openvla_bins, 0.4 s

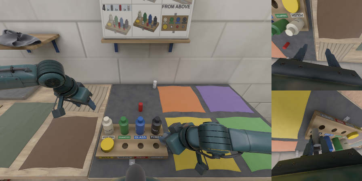R 115 185 458, -34 35 88, -81 37 -46, 23. L -213 64 495, 9 52 85, -97 -16 20, 62. Base. Head 0 39. Camera 1365, 0 -78 -63

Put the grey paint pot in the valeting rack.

108 137 131 127 135 134 0 128 128 128 128 128 128 143 128 128 128 128 128
